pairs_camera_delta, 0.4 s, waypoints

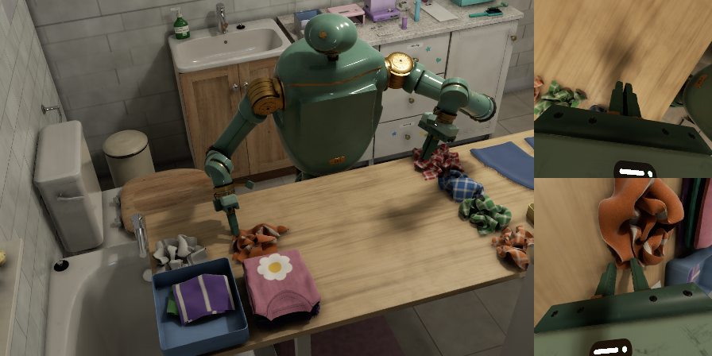R -103 169 1776, 24 96 12, 24 5 -97, 26. L 493 -72 1711, -28 85 45, -56 -52 65, 4. Base. Camera 1243, -7 -78 -62

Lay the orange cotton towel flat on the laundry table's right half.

R: position x=-1 y=+7 z=+1 rotation rx=+17.9 ry=-5.3 rz=+4.4 | L: position x=+0 y=+0 z=+0 grip=+3 | base forward=+0 left=+0 turn_left=+0.0
